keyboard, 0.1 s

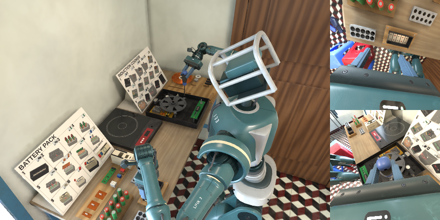R 88 833 1344, -59 56 -58, -70 0 71, 32. L -103 886 587, 0 100 1, 40 -1 91, 80. Base. Camera 1856, -3 64 77, 100 4 0

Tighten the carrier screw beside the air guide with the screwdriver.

R> e4 x32
